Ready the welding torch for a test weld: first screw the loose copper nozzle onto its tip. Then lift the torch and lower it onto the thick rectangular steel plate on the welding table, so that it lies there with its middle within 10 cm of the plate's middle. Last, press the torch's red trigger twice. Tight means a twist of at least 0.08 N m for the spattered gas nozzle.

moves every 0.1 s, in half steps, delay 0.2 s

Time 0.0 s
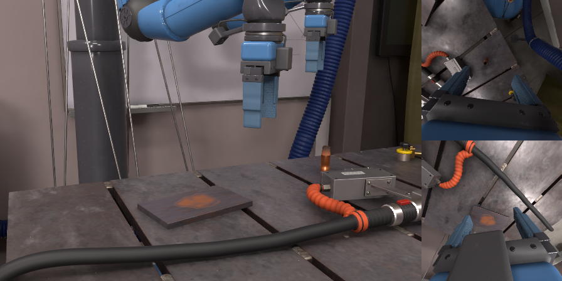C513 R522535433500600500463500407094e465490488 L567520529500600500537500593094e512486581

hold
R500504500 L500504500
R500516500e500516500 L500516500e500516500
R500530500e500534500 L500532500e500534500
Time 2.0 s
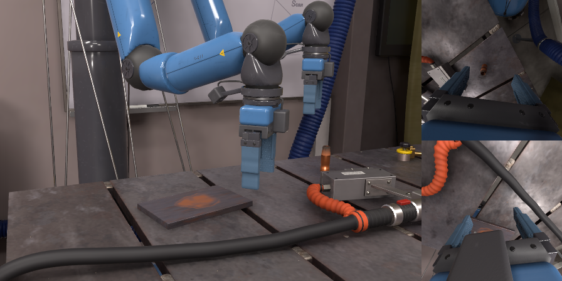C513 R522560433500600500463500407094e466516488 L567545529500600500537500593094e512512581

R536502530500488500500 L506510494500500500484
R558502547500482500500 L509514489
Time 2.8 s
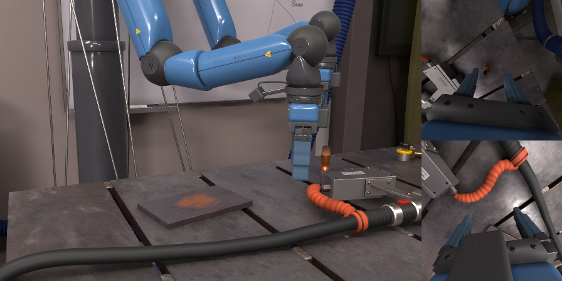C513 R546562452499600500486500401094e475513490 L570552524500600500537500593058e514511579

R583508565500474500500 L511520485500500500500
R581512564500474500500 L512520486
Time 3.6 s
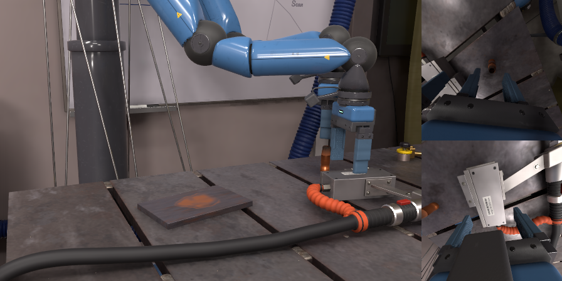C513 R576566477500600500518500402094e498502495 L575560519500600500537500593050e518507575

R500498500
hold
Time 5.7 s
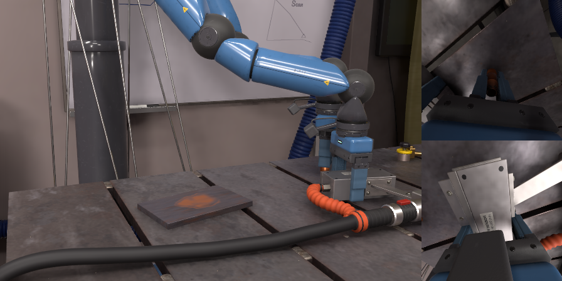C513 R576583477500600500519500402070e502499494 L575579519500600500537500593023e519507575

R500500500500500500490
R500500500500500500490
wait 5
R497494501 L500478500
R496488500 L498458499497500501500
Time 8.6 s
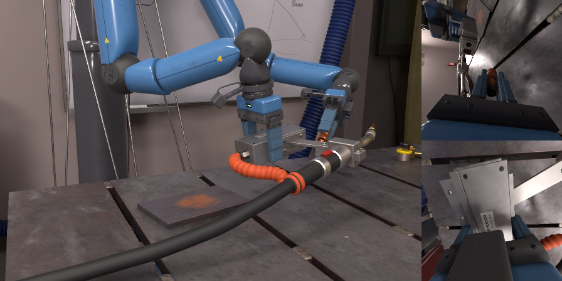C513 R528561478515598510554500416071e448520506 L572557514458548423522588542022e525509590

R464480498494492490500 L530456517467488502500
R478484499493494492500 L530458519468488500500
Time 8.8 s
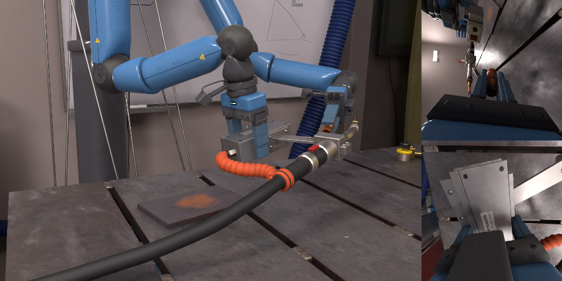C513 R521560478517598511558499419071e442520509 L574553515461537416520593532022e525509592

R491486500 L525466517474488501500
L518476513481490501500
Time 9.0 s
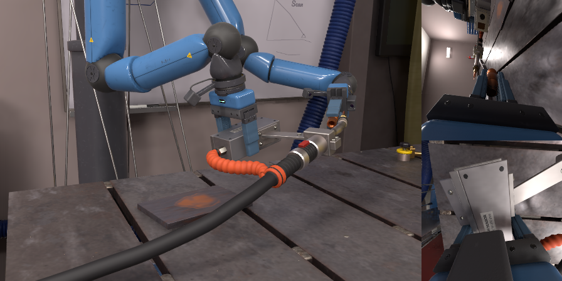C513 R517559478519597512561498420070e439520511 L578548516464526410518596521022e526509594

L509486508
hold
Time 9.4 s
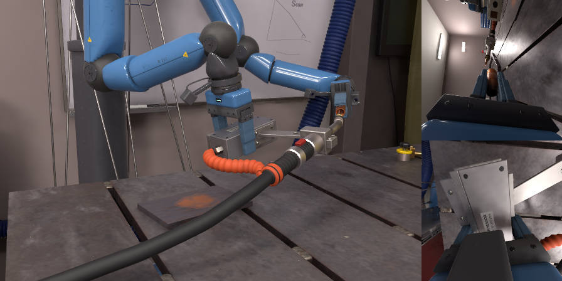C513 R515558478519598512561498421070e438520512 L582543519471513405517598508022e526509596

L496498502
L496498502501500507500
L497498501511496541500
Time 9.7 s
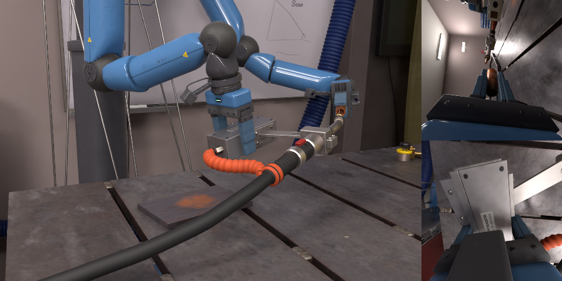C513 R515558478519597512561498421070e438520512 L582543519471513405517598508022e526509596

L499498502524490576500
L499498502529488590500
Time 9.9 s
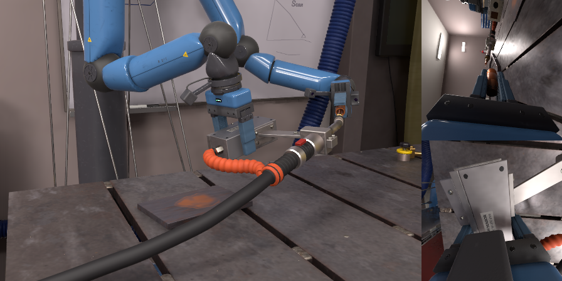C513 R516558478519597512561498421070e438520512 L582543519470512405514599508022e526509596

L499498502528488592500
L497496501529486595500
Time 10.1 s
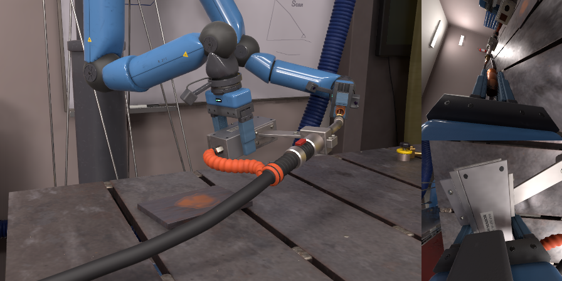C513 R516558478519597512561498421070e438520512 L582543519470512405486598517022e527509596

L496496500528488589500
L492492486519492564500
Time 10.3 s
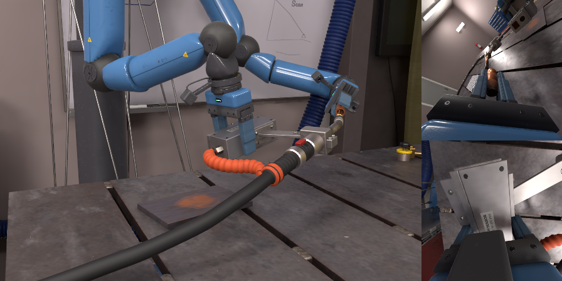C513 R515558478519597512561498421070e438520512 L582543519470513405453584526022e527509595

L489484471513496537500
L486482464511498525500
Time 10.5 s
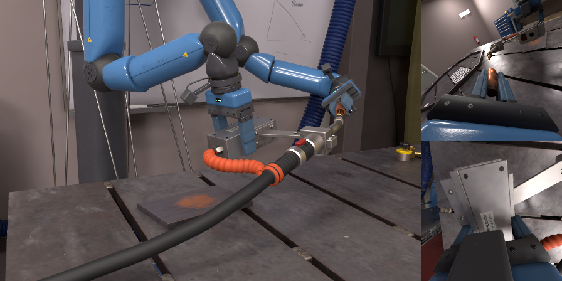C513 R516558478519597512561498421070e438520512 L582543518470513405426560531022e526510596

L485484466510498519500
L490488481505498512500
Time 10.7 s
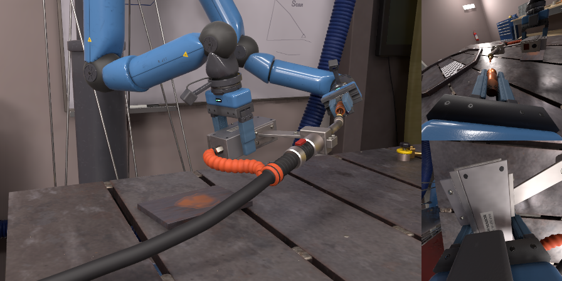C513 R516558478519598512561498421070e438520512 L581541515470513406418546533022e526510594

L496494495
hold
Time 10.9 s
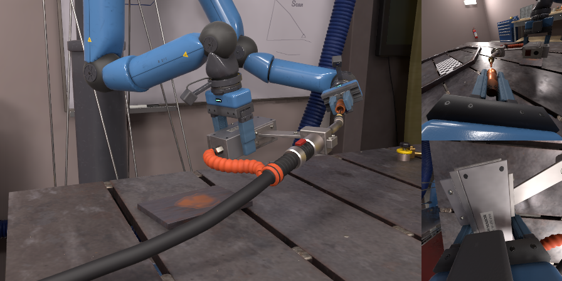C513 R515558478519597512561498421070e438520512 L579540511469515406414538534022e525510593

hold
hold
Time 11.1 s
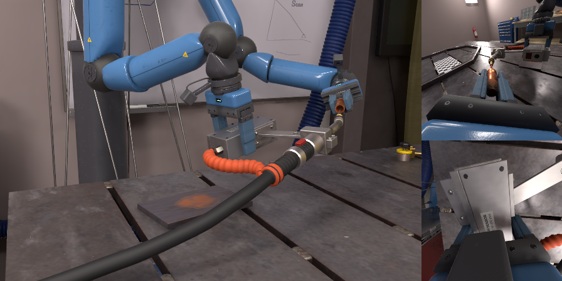C513 R515558478519597512561498421070e438520512 L579539510470515406413536534022e524510593

hold
L498496503
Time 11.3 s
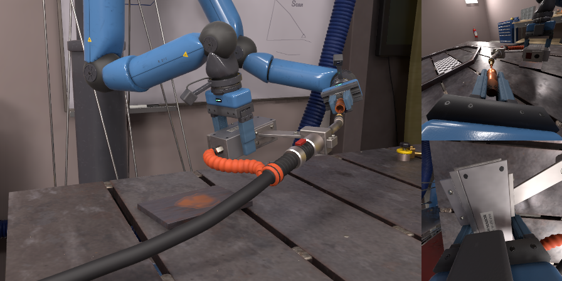C513 R516558478519597512561498421070e438520512 L579539510470514406413536534022e524510593

hold
hold
L496498502
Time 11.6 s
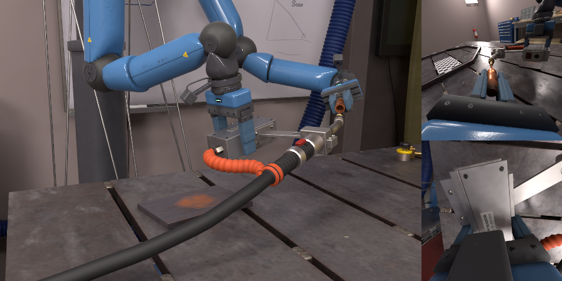C513 R515558478519597512561498421070e438520512 L579539510470514406413537534022e524510593

hold
L497498501499500497500
L496500491494502485500
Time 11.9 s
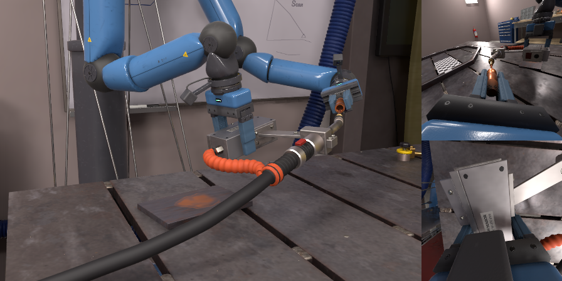C513 R516558478519597512561498421070e438520512 L579539510470514406413537534022e524510593

L493502480491504472500
L488502468489506466500
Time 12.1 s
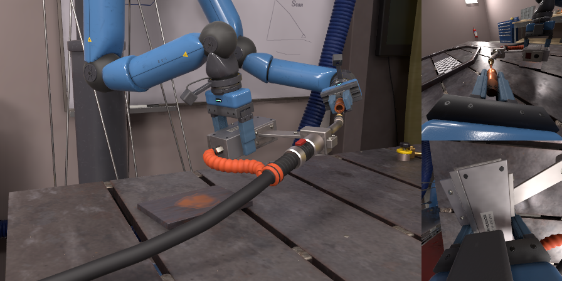C513 R516558478519597512561498421070e438520512 L579539510470514406413537534022e524510593

L484504459489506466500
L483504456489506466500
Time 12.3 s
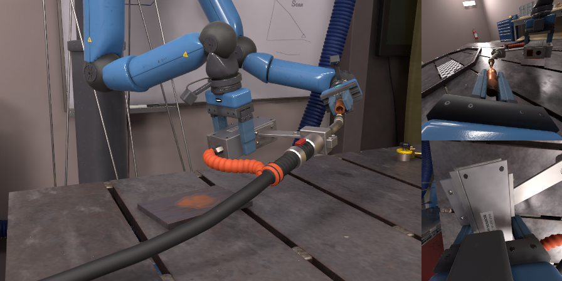C513 R515558478519597512561498421070e438520512 L578540508470514406418547533022e524510592

L484504459488504464500
L486502467488504464500
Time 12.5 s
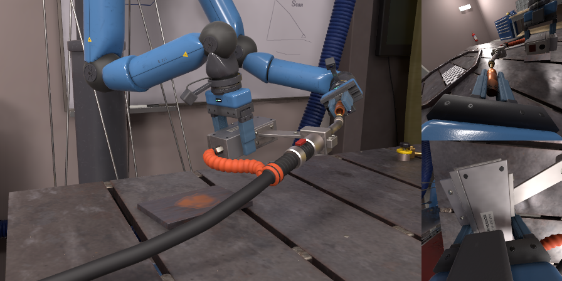C513 R516558478519598512561498421070e438520512 L577540503469514406426558533022e525509590

L490502476489506466500
L494500483489506466500
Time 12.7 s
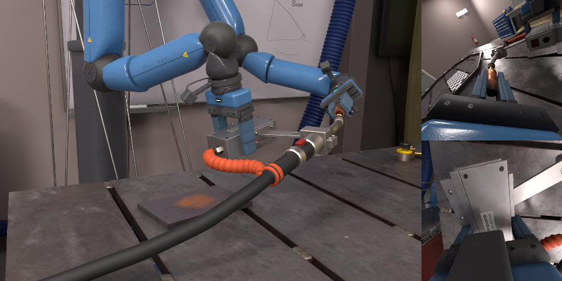C513 R516558478519597512561498421070e438520512 L575541498469515406435569532022e525509588

L494500490490504473500
L496498495502498508500
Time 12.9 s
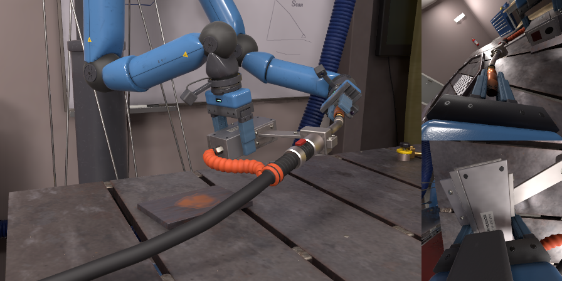C513 R515558478519597512561498421070e438520512 L574542495469515406446578530022e525508587

L497498498515492547500
L496498500521490565500
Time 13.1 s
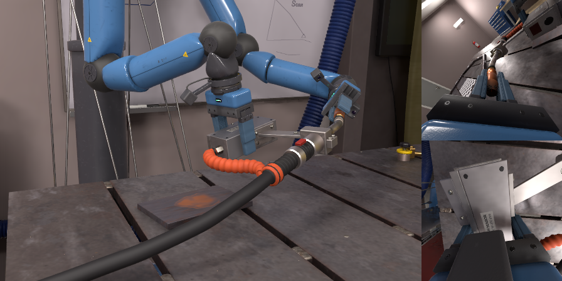C513 R516558478519597512561498421070e438520512 L574542494469514406455585528022e525508586

L497498501522490567500
L497498501522490567500
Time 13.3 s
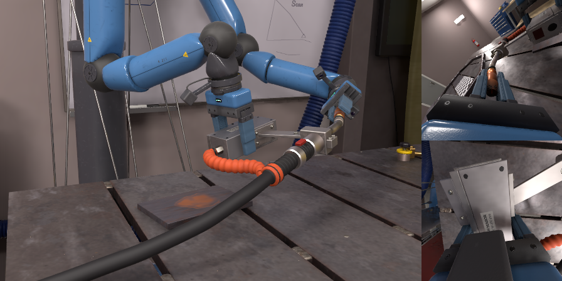C513 R516558478519597512561498421070e438520512 L574542493470514406441575530022e525508586

L498498499522490567500
L498498499522490567500
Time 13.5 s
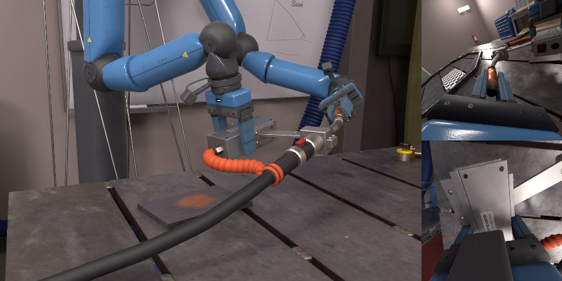C513 R515558478519597512561498421070e438520512 L574542493470514406423554533022e525508586

L498498499521490565500
L497498501521490565500
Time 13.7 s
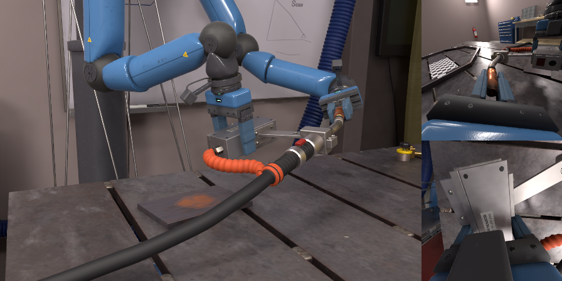C513 R515558478519598512561498421070e438520512 L574542493470514406411530533022e525508585

L497496501522490567500
L498496499522490567500
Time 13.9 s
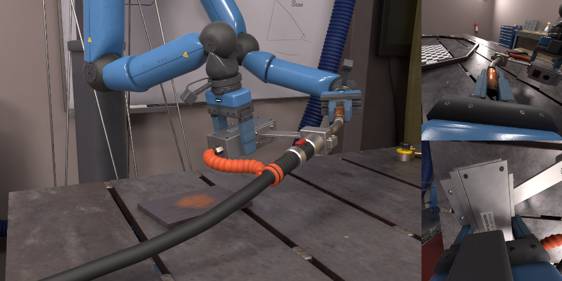C513 R516558478519597512561498421070e438520512 L574542492469514406405504531022e525508585

L498498499522490567500
L498498499522490567500
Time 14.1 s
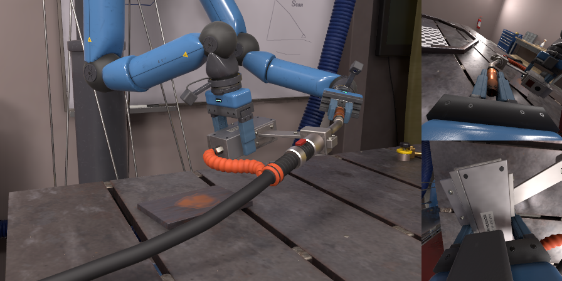C513 R516558478519597512561498421070e438520512 L574542492469514406407477527022e525508585

L500498500522488567500
L500498500523488566500
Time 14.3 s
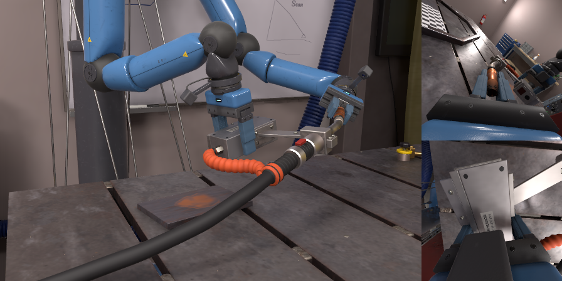C513 R516558478519597512561497421070e438520512 L574542492469514406415452521022e526507585

L497498501522490567500
L497496501520490566500
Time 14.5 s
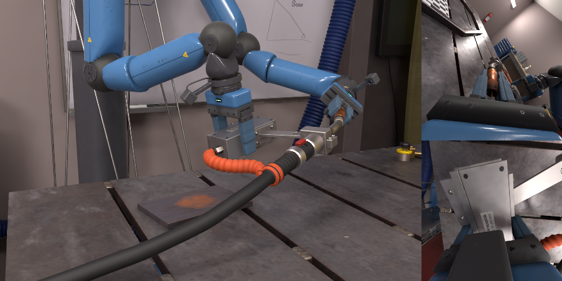C513 R516558478519597512561498421070e438520512 L574542492469514406430430512022e526507585

L498496499519490564500
L496498500516492548500
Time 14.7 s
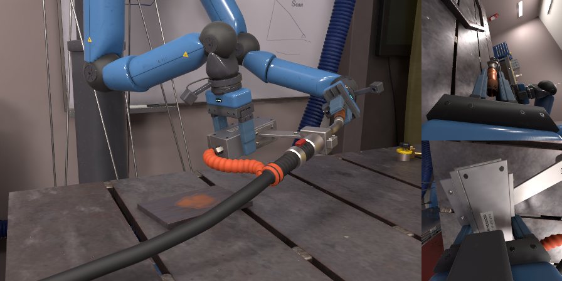C513 R516558478519597512561498421070e438520512 L574542492469515406449414503022e526507585

L494500499510496531500
L493500496506498515500
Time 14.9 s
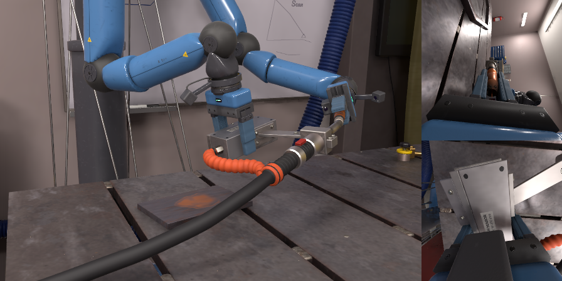C513 R516558478519597512561497421070e438520512 L574542491469514406472404495022e526507584

L494498494
R500488500
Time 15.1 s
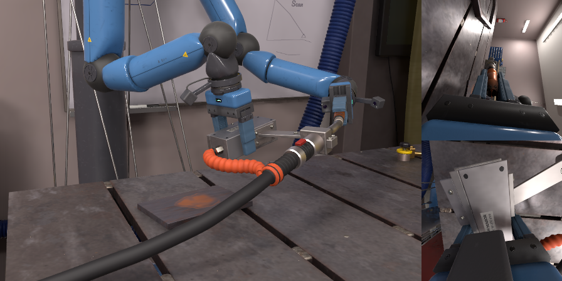C513 R515558478519598512561498421070e438520512 L573542491470515406484402490022e525507584

L495500497498500499500
hold
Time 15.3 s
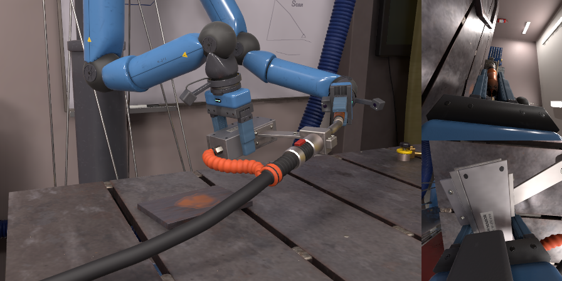C513 R515558478519597512561498421070e438520512 L573542490469515406487402489022e526507584

L494498499
hold
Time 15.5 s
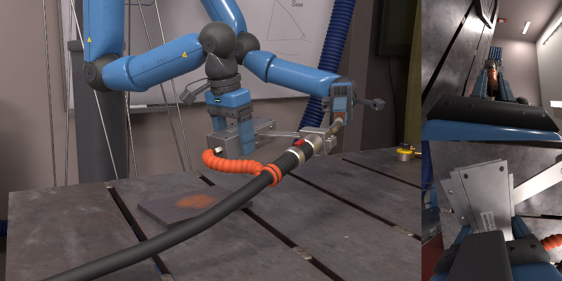C513 R515558478519597512561498421070e438520512 L573543490469515406487402489022e526507584

hold
hold
L495500497497500494500
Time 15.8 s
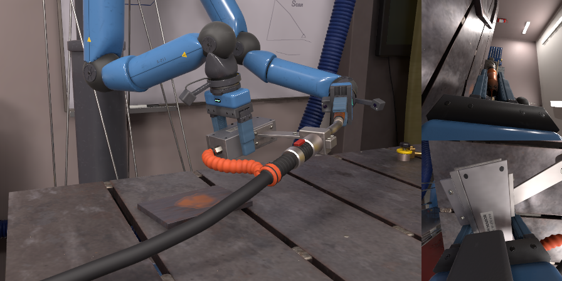C513 R515558478519597512561498420070e437520512 L573542490469515406486402489022e526507584

L495500497485506457500
L494498499473512418500
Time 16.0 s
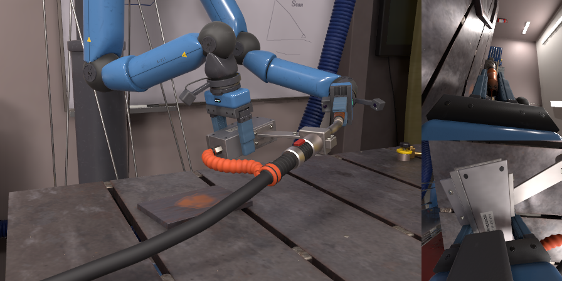C513 R515558478519597512561497420070e437520512 L573542490469515406486402489022e526507584

L494498499467514401500
L494500499466516398500
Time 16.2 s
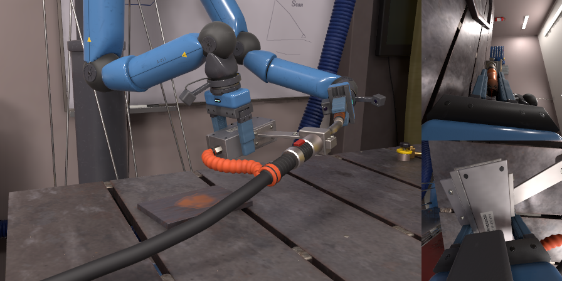C513 R515558478519597512560498420070e438520512 L573542490469515406465406497022e526507584

L494500499467516396500
L494500499467516396500
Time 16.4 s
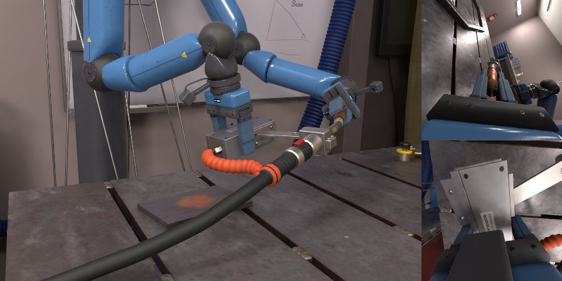C513 R515558478519597512560498420070e437520512 L573542490469514406434426510022e526507584

L494500499465514395500
L494498499465514395500
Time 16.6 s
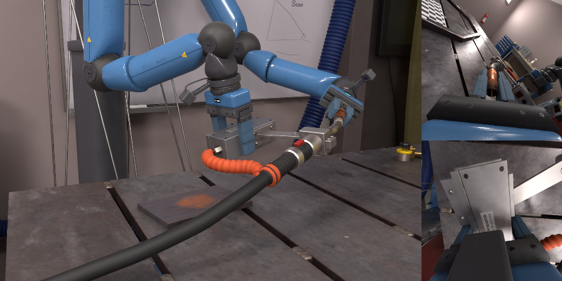C513 R515558478519597512560498420070e438520512 L573542490469514406412458523022e526507584

L494498499467514396500
L494500499467514396500
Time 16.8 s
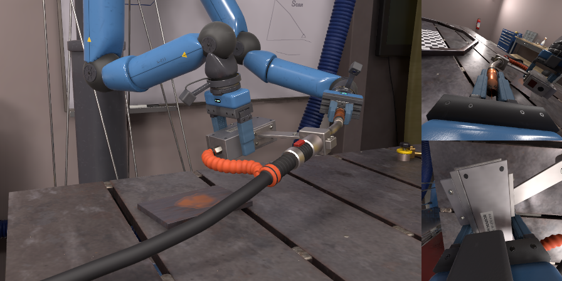C513 R515558478519597512561498420070e438520512 L573543490469514406405498531022e526507584

L497500498467514396500
L497500498467514396500
